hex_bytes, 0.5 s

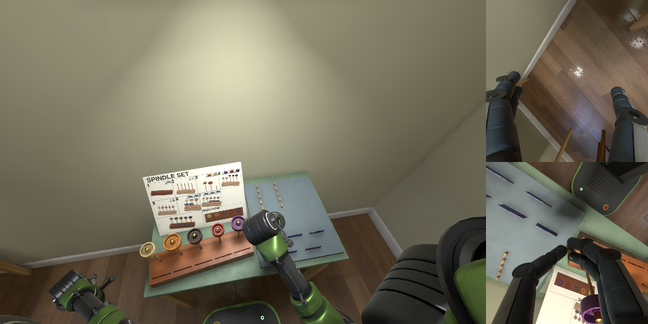R 97 732 262, 0 100 0, -70 0 -71, 0, tips 0 -9 146, 12 9 147, -12 8 146. L -594 976 124, -33 91 25, 67 42 -61, 126, tips 0 75 145, 12 -74 147, -12 -74 147. Base. Head -9 49. Camera 1716, 0 75 66, 100 0 0

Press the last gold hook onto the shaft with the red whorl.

680A2F69D80B805453FFF800800800800800800800800800800800800800800800000800800800800800800800800800800800800800800
